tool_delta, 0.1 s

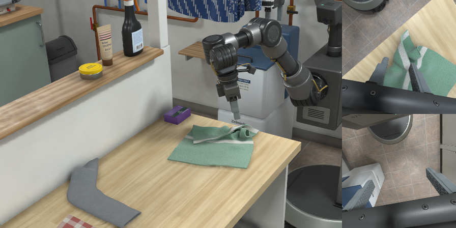R 425 673 2235, 0 100 0, -57 0 -82, 110. L 187 793 1595, 20 98 1, 6 0 -100, 44. Camera 879, -2 44 90, 100 4 0

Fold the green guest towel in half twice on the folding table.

R500500500500500500500 L537500514499513503496
